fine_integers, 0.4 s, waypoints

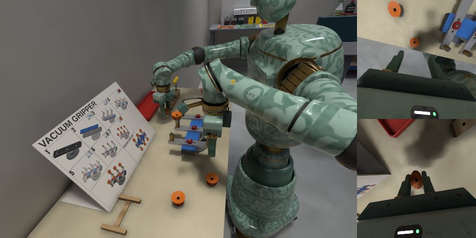R 557 -20 71, 2 0 -100, -55 -83 -1, 27. L 363 355 182, 0 -1 -100, -18 -98 1, 64. Base. Camera 418 788 566, 8 -83 -55, -100 -5 -7
55699,-2033,7074,-30063,9037,-257,2738,36282,35513,18232,31189,-2889,59,6413,0,0,0

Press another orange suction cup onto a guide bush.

51816,638,14912,-30030,9257,-190,1753,36276,35518,18231,31191,-2889,62,6413,1,1,0
